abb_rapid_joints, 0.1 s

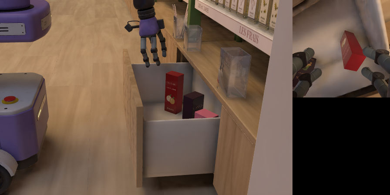R joints -21 54 -6 114 -19 0 -28, 529 109 308, 23 -2 -97, 42 90 8, 73, tips 18 -48 147, 18 41 147, -18 41 147, -18 -41 147. Torso joints 127. Camera 337 -1068 675, 12 91 -40, 99 -13 1
MoveAbsJ [-20.7,53.7,-6.2,114.0,-19.1,0.3,-27.9], vmax, fine, tool0;
g_MoveTo 73.3;
Set_thumb [18.4,-48.3,146.8];
Set_index [18.4,40.9,146.8];
Set_middle [-18.4,40.9,146.8];
Set_ring [-18.4,-40.9,146.8];
Set_torso [127.4];

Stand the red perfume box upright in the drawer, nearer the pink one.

MoveAbsJ [-28.5,56.4,-12.3,112.2,-12.8,-2.3,-21.8], vmax, fine, tool0;
g_MoveTo 62.5;
Set_thumb [18.4,-39.3,146.8];
Set_index [18.4,36.9,146.8];
Set_middle [-18.4,36.9,146.8];
Set_ring [-18.4,-36.9,146.8];
